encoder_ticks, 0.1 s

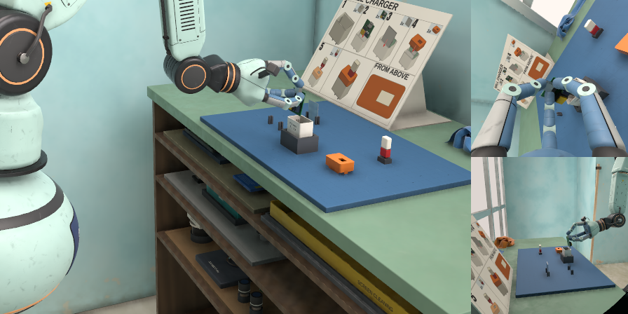R joints -29 40 122 -154 67 -8, 563 217 140, 96 8 -27, -27 -1 -96, 13, tips 0 -14 146, 13 7 146, -13 7 146. Torso joints 268. Base. Camera -88 -1069 545, 35 86 -36, 93 -37 2
1723,2502,3439,297,2806,1958,13,0,-14,146,13,7,146,-13,7,146,268,0,0,2048

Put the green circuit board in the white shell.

1727,2523,3433,286,2847,1966,0,0,-9,144,4,3,141,-3,3,141,268,0,0,2048
